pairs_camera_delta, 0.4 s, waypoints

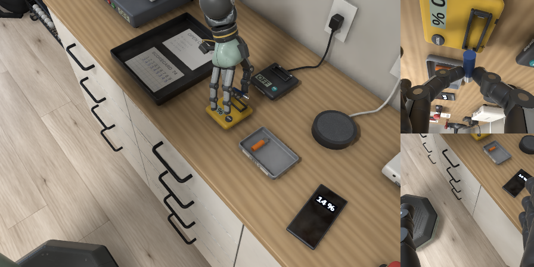R 39 206 431, -3 -28 96, 99 -15 -1, 126, tips 0 -75 145, 23 74 147, 0 74 147, -23 74 147. L 103 -110 925, 29 78 55, 69 -57 45, 7, tips 0 15 145, 23 -79 145, 0 -10 146, -23 -79 145. Camera 784, -1 -58 -82

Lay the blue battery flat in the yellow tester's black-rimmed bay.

R: position x=+0 y=+0 z=+0 | L: position x=-16 y=-14 z=+30 rotation rx=+0.2 ry=+4.8 rz=+7.1 grip=-7 thumb thumb_x=+0 thumb_y=-6 thumb_z=-2 index index_x=+0 index_y=+0 index_z=+0 middle middle_x=+0 middle_y=+7 middle_z=-3 ring ring_x=+0 ring_y=+0 ring_z=+0
